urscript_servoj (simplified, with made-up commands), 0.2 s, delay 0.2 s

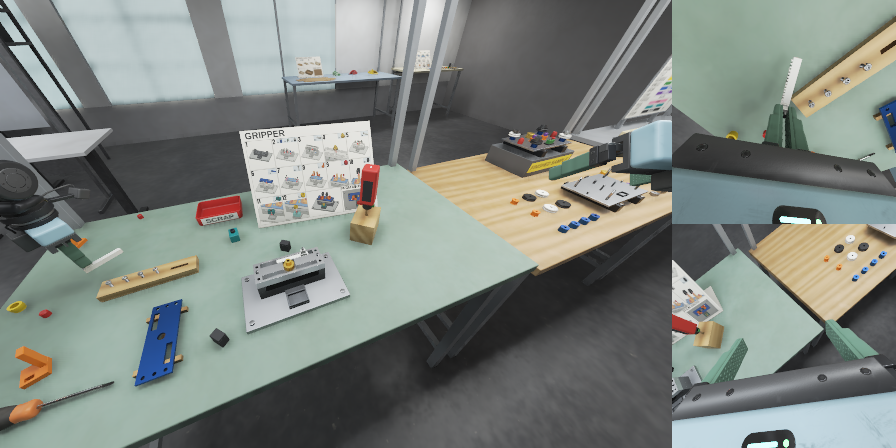R joints 134 79 -81 119 -107 81 -133, 517 -423 315, 71 -10 -70, -15 -99 0, 110. L joints 109 65 -81 62 86 -92 -31, 533 588 88, 0 1 -100, -47 -88 -1, 6. Torso joints 420. Base. Head 0 40. Camera 192 0 487, 76 0 -64, 0 -100 0
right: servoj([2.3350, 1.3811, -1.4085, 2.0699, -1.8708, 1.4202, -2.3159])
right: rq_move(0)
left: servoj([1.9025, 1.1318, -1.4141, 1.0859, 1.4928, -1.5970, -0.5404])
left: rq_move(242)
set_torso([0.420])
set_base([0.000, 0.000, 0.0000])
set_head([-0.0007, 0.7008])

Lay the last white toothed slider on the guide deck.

left: servoj([1.8818, 1.1516, -1.3656, 1.4379, 1.5080, -1.6429, -0.3685])
left: rq_move(255)
set_base([0.000, 0.000, 0.0001])
set_head([0.0012, 0.7017])
